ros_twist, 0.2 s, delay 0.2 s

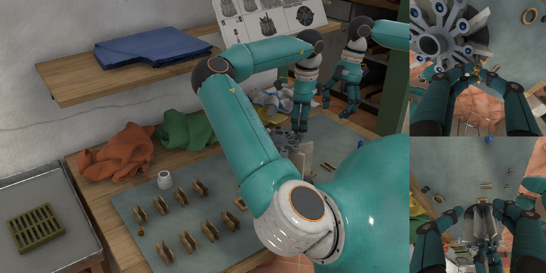R 428 -252 193, 0 26 -97, -100 0 0, 53, tips 0 -36 145, 12 35 146, -12 35 146. L 407 -99 198, 0 0 -100, 55 -84 0, 4, tips 0 12 145, 12 -12 147, -12 -5 145. Base. Camera -257 574 753, 74 -41 -53, -51 -86 -6

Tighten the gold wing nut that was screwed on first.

right_twist: {linear: {x: 0.000, y: 0.000, z: 0.000}, angular: {x: 0.00, y: 0.00, z: 0.00}}
right_gripper: {position: 0.054}
right_thumb: {thumb_x: 0.000, thumb_y: 0.000, thumb_z: 0.000}
right_index: {index_x: 0.000, index_y: 0.000, index_z: 0.000}
right_middle: {middle_x: 0.000, middle_y: 0.000, middle_z: 0.000}
left_twist: {linear: {x: -0.001, y: 0.005, z: 0.000}, angular: {x: 0.00, y: 0.02, z: -1.86}}
left_gripper: {position: 0.000}
left_thumb: {thumb_x: 0.000, thumb_y: 0.000, thumb_z: 0.000}
left_index: {index_x: 0.000, index_y: 0.007, index_z: -0.001}
left_middle: {middle_x: 0.000, middle_y: 0.000, middle_z: 0.000}
cmd_vel: {linear: {x: 0.000, y: 0.000}, angular: {z: 0.00}}
